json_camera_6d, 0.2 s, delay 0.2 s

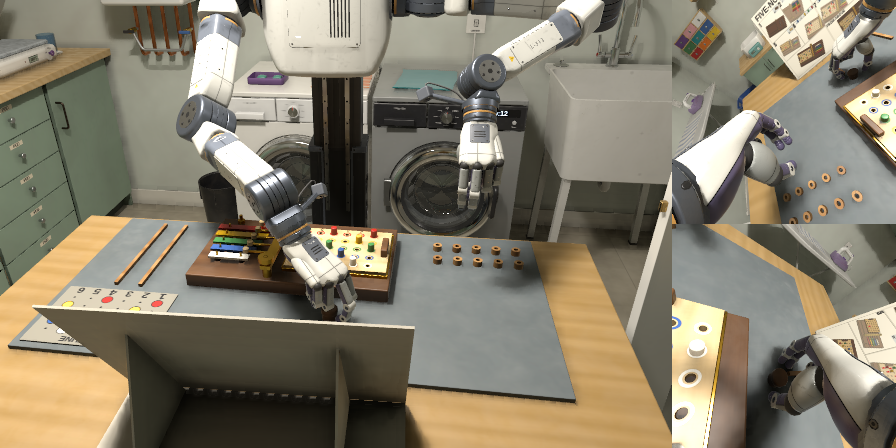R -12 145 996, 2 88 48, 78 29 -56, 46, tips 15 17 124, 23 78 126, 6 78 125, -10 40 66, -21 39 59. L 241 -48 1051, 2 88 48, 14 -48 87, 24, tips 15 -28 124, 24 -67 126, 6 -66 126, -10 -40 66, -21 -39 60. Base. Camera 1490, -2 -88 -48
{"right": {"position": [-0.012, 0.145, 0.996], "rotation": [0.631, -0.387, 0.673, 0.775, 0.287, -0.563], "gripper": 0.046, "thumb": [0.015, 0.017, 0.124], "index": [0.023, 0.078, 0.126], "middle": [0.006, 0.078, 0.125], "ring": [-0.010, 0.040, 0.066], "little": [-0.021, 0.039, 0.059]}, "left": {"position": [0.241, -0.048, 1.051], "rotation": [-0.989, -0.051, 0.136, 0.144, -0.476, 0.867], "gripper": 0.024, "thumb": [0.015, -0.028, 0.124], "index": [0.024, -0.067, 0.126], "middle": [0.006, -0.066, 0.126], "ring": [-0.010, -0.040, 0.066], "little": [-0.021, -0.039, 0.060]}, "base": [0.000, 0.000, 0.000]}

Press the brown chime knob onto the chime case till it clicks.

{"right": {"position": [-0.012, 0.145, 0.997], "rotation": [0.631, -0.387, 0.673, 0.775, 0.287, -0.563], "gripper": 0.036, "thumb": [0.015, 0.023, 0.124], "index": [0.023, 0.073, 0.126], "middle": [0.006, 0.073, 0.125], "ring": [-0.010, 0.040, 0.067], "little": [-0.021, 0.039, 0.059]}, "left": {"position": [0.242, -0.048, 1.051], "rotation": [-0.989, -0.051, 0.136, 0.144, -0.476, 0.867], "gripper": 0.024, "thumb": [0.015, -0.028, 0.124], "index": [0.024, -0.067, 0.126], "middle": [0.006, -0.067, 0.126], "ring": [-0.010, -0.040, 0.065], "little": [-0.021, -0.039, 0.059]}, "base": [0.000, 0.000, 0.000]}
